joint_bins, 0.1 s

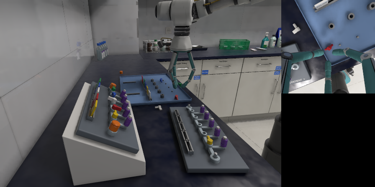R joints 61 56 -69 106 -107 91 24, 457 -224 76, 0 0 -100, -92 -39 0, 24, tips 0 -19 199, 16 9 199, -16 9 199. Torso joints 441. Base. Camera 827 386 326, -29 -88 -38, -95 32 -2

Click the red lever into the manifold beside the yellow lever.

128 128 128 128 128 128 128 35 128 128 128 128 128 128 128 128 128 128 128 128 128
